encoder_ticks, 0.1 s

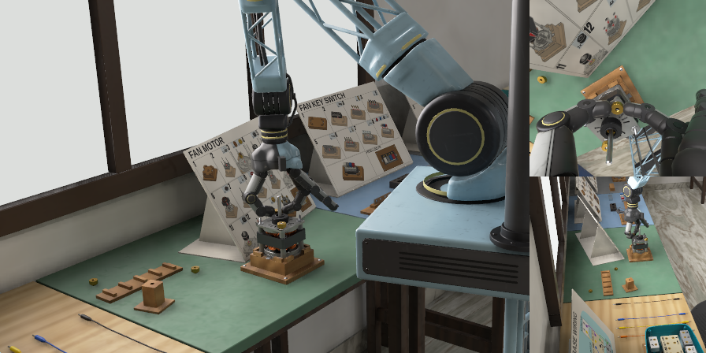R joints 3 44 -36 117 45 35 70, 549 -308 918, 0 0 -100, -77 -63 0, 16, tips 0 -22 158, 30 124 157, 0 18 160, -30 125 157. Torso joints 580. Base. Camera -184 1257 1524, 42 -86 -29, -90 -42 -6
2086,2545,1638,3374,2565,2445,2841,16,0,-22,158,30,124,157,0,18,160,-30,125,157,580,0,0,2048

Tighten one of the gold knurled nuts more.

2087,2545,1639,3375,2566,2443,2840,0,0,-18,158,30,124,157,0,13,160,-30,125,157,580,0,0,2048
